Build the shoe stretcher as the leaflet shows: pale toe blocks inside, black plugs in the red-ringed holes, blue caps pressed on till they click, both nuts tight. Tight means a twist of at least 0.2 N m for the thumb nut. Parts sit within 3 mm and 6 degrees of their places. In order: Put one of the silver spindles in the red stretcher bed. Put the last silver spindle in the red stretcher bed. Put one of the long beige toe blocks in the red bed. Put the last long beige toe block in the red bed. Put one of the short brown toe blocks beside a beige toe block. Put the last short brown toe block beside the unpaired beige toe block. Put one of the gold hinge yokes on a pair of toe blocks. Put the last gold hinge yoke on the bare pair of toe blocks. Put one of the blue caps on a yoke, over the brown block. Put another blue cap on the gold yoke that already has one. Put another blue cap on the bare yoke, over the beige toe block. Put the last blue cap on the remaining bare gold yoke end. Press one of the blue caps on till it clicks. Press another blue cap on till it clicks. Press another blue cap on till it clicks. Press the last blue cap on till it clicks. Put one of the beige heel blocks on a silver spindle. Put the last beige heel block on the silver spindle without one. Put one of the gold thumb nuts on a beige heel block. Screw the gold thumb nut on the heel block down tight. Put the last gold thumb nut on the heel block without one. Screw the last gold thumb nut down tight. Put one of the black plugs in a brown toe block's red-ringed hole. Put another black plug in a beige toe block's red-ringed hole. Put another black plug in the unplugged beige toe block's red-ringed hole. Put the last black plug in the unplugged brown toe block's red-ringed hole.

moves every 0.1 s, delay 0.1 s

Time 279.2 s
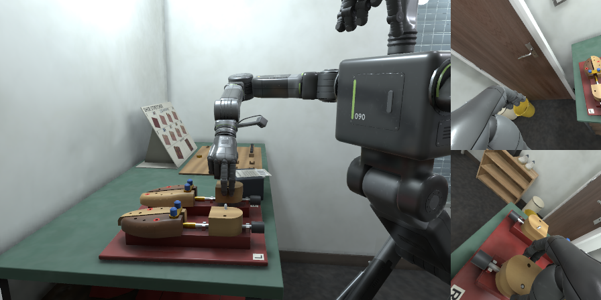C512 R503568438498600499494499400053t515511625i524580625m506580625r489543556l478542551e516503538 L555479365500600500588500548096t515512623i521394624m504394625r487393622l472396602e625466325

R501504500
R501503500
R500502500
R501501500
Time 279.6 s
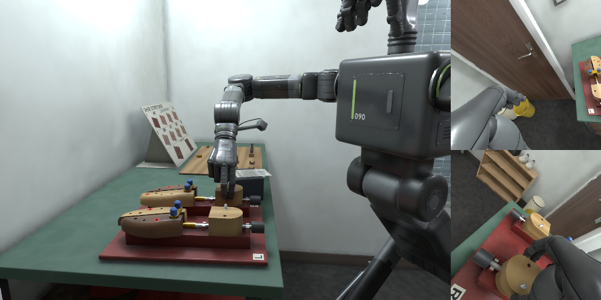C512 R503570438498600499494499400053t515511625i524580625m506580625r489543556l478542551e516504537 L555479365500600500588500548096t515512623i521394624m504394625r487393622l472396602e625466325

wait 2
R500501501t501519497i499491499m500490498
Rt500506500i500497500m500497500
Rt500499500i500501500m500501500
Rt500499500m500501500
Rt500499500i500502500m500502500
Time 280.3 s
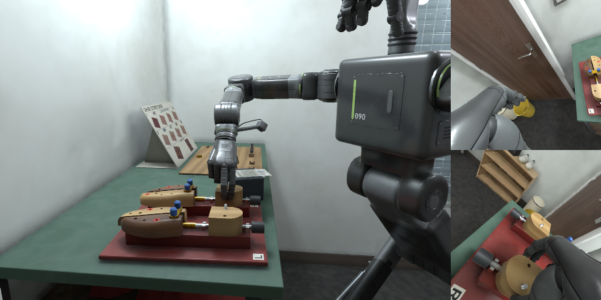C512 R503570438498600499494499400056t514510625i524580625m506580625r489543556l478542551e516504537 L556479365500600500588500548096t515512623i521394624m504394625r487393622l472396602e625466325

Rt500498500i500502500m500502500
Rt500495500i500507500m500507500r500499501l500499501
R501499500t500494500i500508500m500508500r500499502
Rt500496500r500498506l501498505
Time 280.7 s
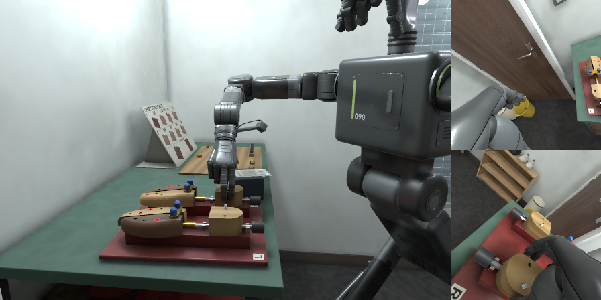C512 R503571438498600499494499400062t514507625i524584625m506584625r489542556l478542551e516504537 L555479365500600500588500548096t515512623i521394624m504394625r487393622l472396602e625466325

Ri500502500r500499504l501499503
R500497500l501499506
R500488500r501498503
R500478500t501501500r501498503l501499504
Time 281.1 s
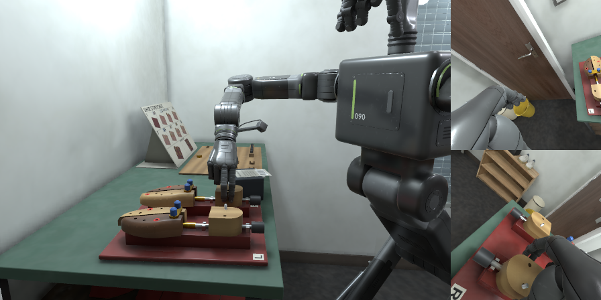C512 R503571438498600499494499400072t514503625i524590625m506590625r490541561l478540555e516504537 L555479365500600500588500548096t515512623i521394624m504394625r487393622l472396602e625466325

R501468500r500499503l501500502
R501464501500500501500e502483503
R500468500r500501501
R501477500r500501501
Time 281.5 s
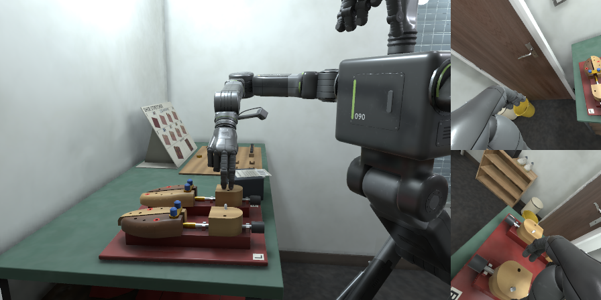C512 R503560438497600499494499400071t515504625i524590626m506590625r490539564l479539559e516500538 L555479365500600500588500548096t515512623i521394624m504394625r487393622l472396602e625466325

R501488500r500501501
Rr500501501
hold
Rr500500501
